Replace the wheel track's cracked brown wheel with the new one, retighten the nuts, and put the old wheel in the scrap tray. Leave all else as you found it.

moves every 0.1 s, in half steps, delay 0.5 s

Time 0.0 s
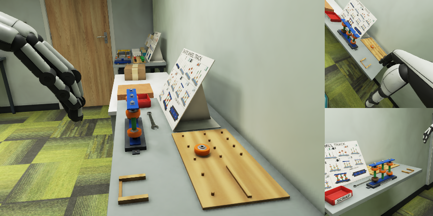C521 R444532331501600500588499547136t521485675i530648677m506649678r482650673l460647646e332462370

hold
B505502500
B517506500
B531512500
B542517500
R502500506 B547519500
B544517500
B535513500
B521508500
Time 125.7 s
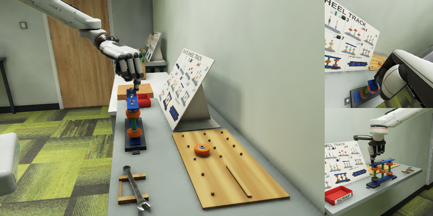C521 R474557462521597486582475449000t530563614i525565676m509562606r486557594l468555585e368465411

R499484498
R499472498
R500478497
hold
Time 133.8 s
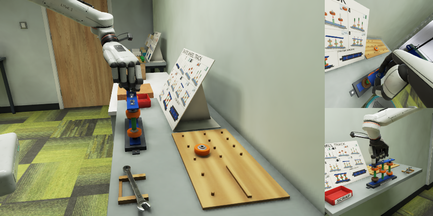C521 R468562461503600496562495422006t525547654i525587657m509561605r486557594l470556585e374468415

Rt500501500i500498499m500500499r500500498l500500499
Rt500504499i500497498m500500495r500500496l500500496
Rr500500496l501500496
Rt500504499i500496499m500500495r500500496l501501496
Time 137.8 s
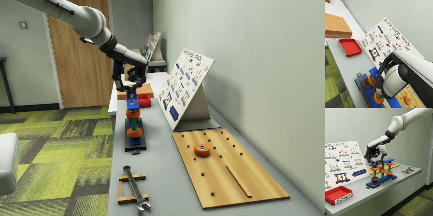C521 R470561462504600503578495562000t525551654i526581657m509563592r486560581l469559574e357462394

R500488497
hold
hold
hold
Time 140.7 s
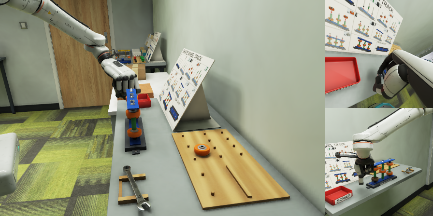C521 R460584494505600497585494447000t525550654i526581657m509563592r486560581l469559574e377475431

hold
hold
Rt500501500i500498499
Rt500501500i500499500
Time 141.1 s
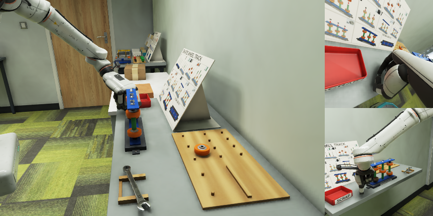C521 R460596494504600497585495447000t525550654i526581657m509563592r486560581l469559574e380478436

R500496497t500499500i500501500
Rt500498500i500502500
Rt500498500i500502500
Rt500497500i500503500
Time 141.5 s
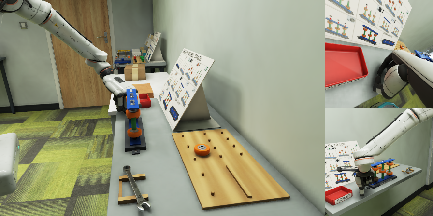C521 R459598494504600497585495447000t525550654i526581656m509563592r486560581l469559574e380479436

Rt500496500i499506500m500499504r500499502l500499502
Rm500499508r500498506
Rm500500509r500499505l501496505
Rm500500508l501497505
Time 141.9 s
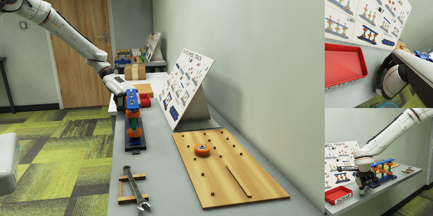C521 R460598494504600497585495447003t525548655i526582657m509563592r486560581l469559574e380479436

Rm500500503r500500503l501498504
R499496498m499500503
R499488498r500500503l501500503
R499470498m500500502r500500503
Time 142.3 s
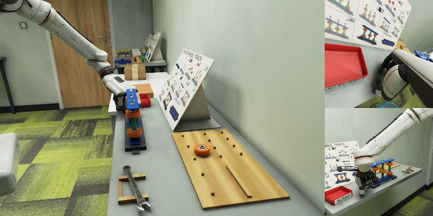C521 R460598494504600497585495447009t524545654i525588657m509562598r486558585l469557576e380479436

R500450497r500500503
R500432497l500501502
R499418496r500499502
R501400494
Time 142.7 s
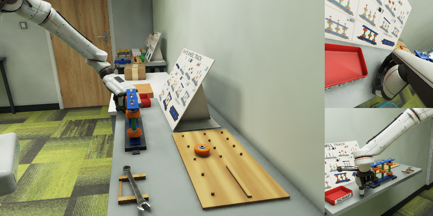C521 R460598494504600497585495447010t524544654i525589657m509562604r486558589l470554581e380479436

R504390482500504500500
R507396457500510500500
R514412430498516501500
R520436406498520501500
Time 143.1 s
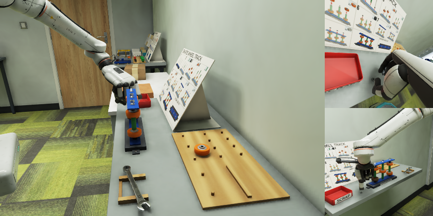C521 R460586494505600497585495447010t524544654i525589657m509561605r486558592l470555584e378476432

R522458392498524501500
R522470382498526501500
R521476384497526500500
R522478389497526500500
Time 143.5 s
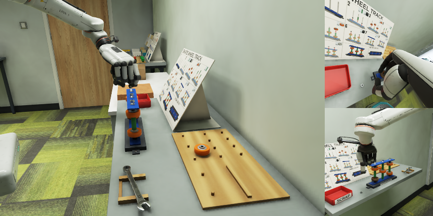C521 R461563488505600498582495443010t525544655i525589657m509561605r486557593l470555585e373470424

R518480400497522500500
R516486416497518500500
R512500440497514500500
R506522465497508500500
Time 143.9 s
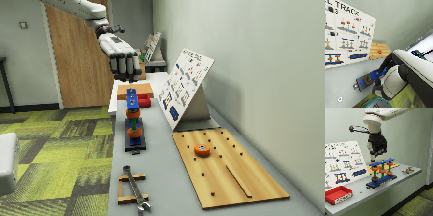C521 R466554461503600497569496428010t525544655i525589657m509561605r486557593l470555585e369465410

R500530484497504500500
R501520494
hold
hold
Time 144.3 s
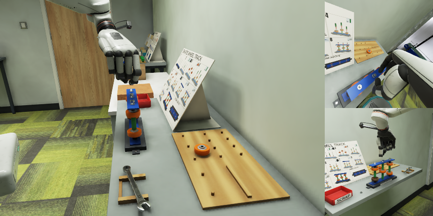C521 R470551444503600497558496419010t525544655i525589657m509561605r486557593l470555585e368464405

hold
hold
R504514502500496500500
R508530504500492500500
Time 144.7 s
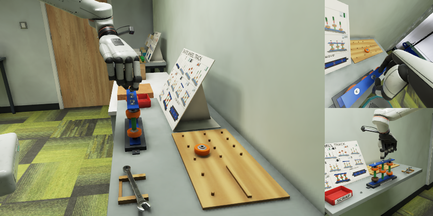C521 R470555442503600496557495418010t525544654i525589657m509561605r486557593l470555585e369464405

R506532501500494500500
R502524499
R499512498
hold
hold
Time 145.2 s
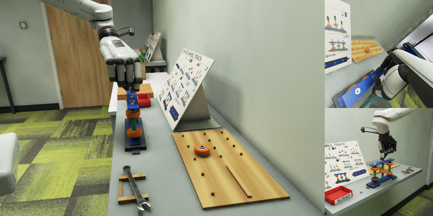C521 R471557442503600496559495419010t525544654i525589657m509561605r486557593l470555585e369465406

hold
Rt500505500i501495500
R500498497
Ri501495500
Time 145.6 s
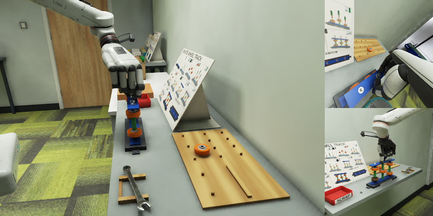C521 R472562442503600496560495420009t525544654i525589657m509561605r486557593l470555585e371465407

Rt500502500i500495500
Rt500497500i500495500
Ri500495500
Rt500500499i500499499
Rt500504499i500498498m500500498r500500498l500500498
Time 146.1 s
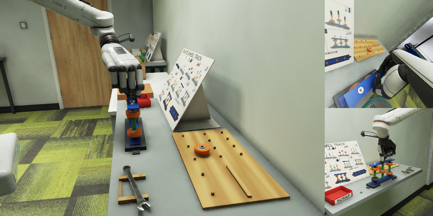C521 R472562442503600496560495420003t525549654i526585657m509562605r486557593l470555585e370465407

Rt500505499i500497498m500499495r500500496l501500496
Rr500500496l501501496
Rm500500495r500500496l501501496
Rt500503499m500500495r500500496l501501496
Ri501496498m500500496r500501496
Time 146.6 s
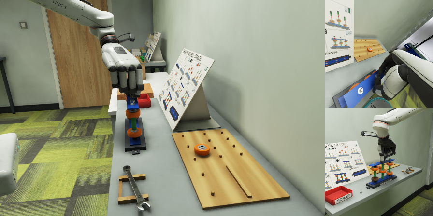C521 R472562442503600496560495420003t525547654i526580657m509562605r486557593l470555585e370465407

Rm500500496r500501496l500501497
Rm500501497r500501497l500501497
hold
Rm500502498r499502498l500501498
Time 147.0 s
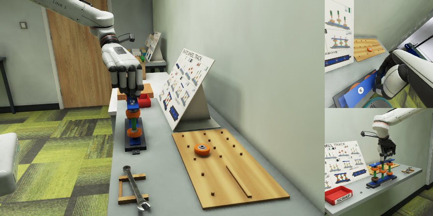C521 R472562442503600496560495420000t524549654i526580656m509561599r486557589l470556580e370465407

hold
hold
hold
hold
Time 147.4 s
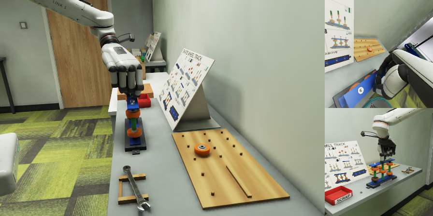C521 R472562442503600496560495420000t524550654i526580656m509561594r486558584l470558576e371465407

R499498498500476500500
R499498498500452500500
R499498498502444499500
R500498500502446499500
R499498498502446499500
R499498498503444500500
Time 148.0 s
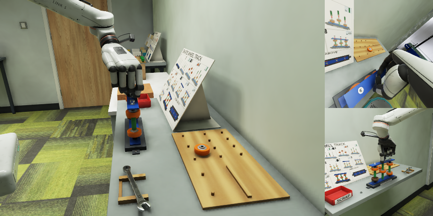C521 R472562442503600496566495425001t524550654i526580656m509563592r486560582l469559574e369464405

R500500500503444500500
R500500500502446499500
R497500500502448499500
R497500500503450500500
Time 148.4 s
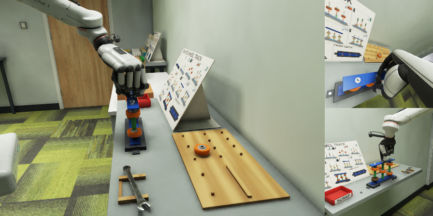C521 R472562442504600497588495453001t524550654i526580656m509563592r486560582l469559574e362463399

R498500501504456499500t501502500i500496499r500501499
R498500501504464499500
R497500500502468499500
R497500500502470499500
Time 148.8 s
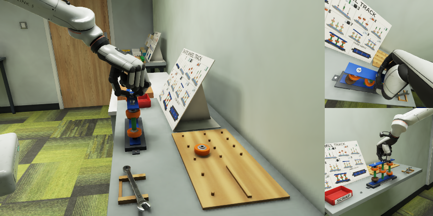C521 R473562442504600499600495493000t524550654i526580656m509563592r486560582l469559574e354462393

R497502500503470500500
R499502498503468500500
R498502501501468502500
R498500501501466502500
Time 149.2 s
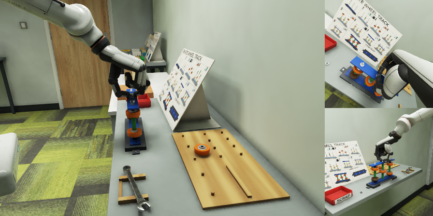C521 R473562443504600501597495524000t524550654i526581657m509563592r486560581l469559574e351462391

R498500501503462500500
R498500501503460500500
R498500501503454500500
R498500501503448500500
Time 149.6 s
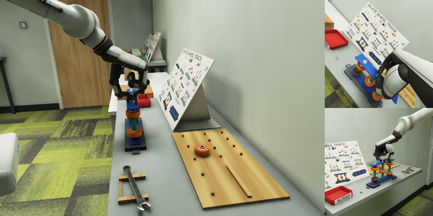C521 R473562443505600502588495546000t525551654i526581657m509563592r486560581l469559574e352462392

R500500503503446500500
R501500502501446502500
R500498500502446503500
R498498501502448503500
